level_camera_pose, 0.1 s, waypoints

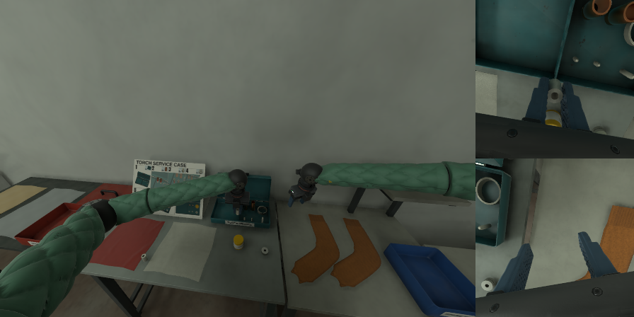R 287 575 572, -7 98 20, 95 1 30, 59. L -1 616 559, 1 100 9, 99 0 -13, 17. Camera 716, 0 49 87, 100 0 0
R572644393493598520595501530059 L500654390501600509599500487017

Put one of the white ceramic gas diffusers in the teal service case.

R572644393493598520595501530060 L511656392501600508599500486000
